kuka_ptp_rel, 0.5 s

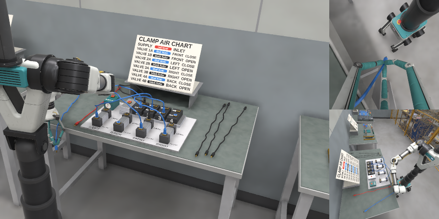R joints 63 2 -99 70 -108 82 138, 390 114 768, -12 -13 -98, -43 90 -6, 3, tips 0 -7 201, 6 3 199, -8 6 201. Torso joints 457. Base. Camera -934 -678 1803, 86 14 -48, 18 -98 5

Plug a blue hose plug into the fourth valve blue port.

PTP_REL {A1 3.92, A2 1.00, A3 2.04, A4 7.19, A5 2.52, A6 4.70, A7 4.50}
GRIP(0.0)
